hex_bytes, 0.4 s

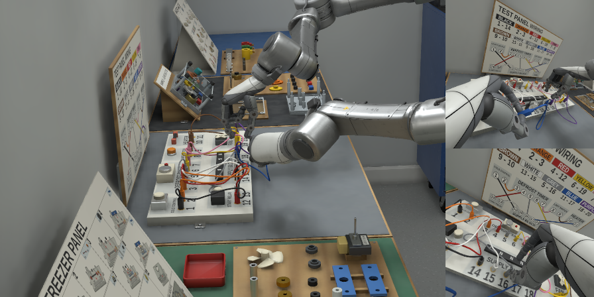R 11 613 1789, -1 100 -9, -99 0 13, 11, tips 15 32 134, 16 70 135, 7 47 78, -11 44 71. L 82 600 1593, 15 57 81, 98 0 -19, 0, tips 18 -41 123, 20 -61 124, 7 -49 68, -11 -46 61. Base. Camera 734, -2 34 94, 100 5 0

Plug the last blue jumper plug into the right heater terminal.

A655E364899EB7DB3DE638008008008008008008017FD80E8008008007B37BA81384D92D7CCFFF800800800800800800800800800800800800800800800
